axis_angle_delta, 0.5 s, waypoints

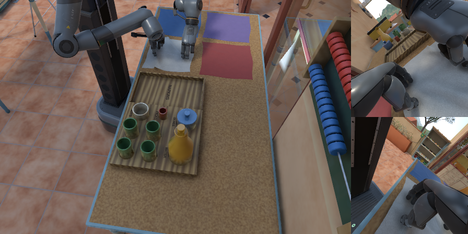R 254 -54 17, -1 0 -100, -26 97 0, 39, tips 16 18 124, 26 75 125, 6 71 124, -13 40 67. L 404 -18 17, 0 -1 -100, -26 97 -1, 38, tips 16 -18 124, 26 -75 125, 6 -71 124, -13 -41 66. Base. Camera 736 -952 836, -22 54 -81, 92 39 0

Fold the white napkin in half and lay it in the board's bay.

right position: 0.1 -0.1 -0.4; rotation: -0.98 0.13 -0.14 0.3; gripper: 3.2; thumb: 0.1 0.4 0.0; index: 0.0 -0.2 -0.1; middle: 0.0 -0.7 0.0; ring: 0.0 0.0 0.0
left position: 0.0 0.1 -0.4; rotation: 0.83 0.55 0.04 0.3; gripper: 3.0; thumb: 0.1 -0.3 0.0; index: 0.0 0.1 0.0; middle: 0.0 0.9 0.0; ring: 0.0 0.0 0.0
base: 0.0 0.0 0.0
